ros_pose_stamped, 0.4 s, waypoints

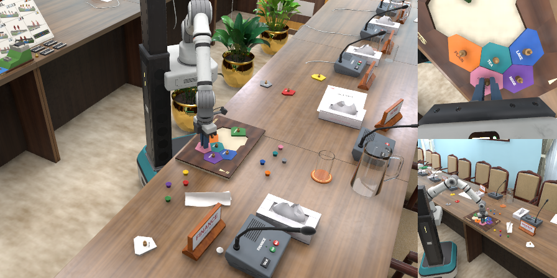R -124 -590 39, 1 0 -100, 15 -99 0, 12. Base. Camera -705 -1874 1105, 34 73 -59, 91 -40 3
pose: {position: {x: -0.1238, y: -0.5901, z: 0.0386}, orientation: {x: 0.997, y: 0.077, z: 0.005, w: 0.002}}
gripper: {position: 0.0118}
base: {forward: 0.0000, left: 0.0000, turn_left: 0.000}

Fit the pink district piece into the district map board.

pose: {position: {x: -0.1239, y: -0.5900, z: 0.0349}, orientation: {x: 0.997, y: 0.077, z: 0.005, w: 0.002}}
gripper: {position: 0.0000}
base: {forward: 0.0001, left: 0.0000, turn_left: 0.000}
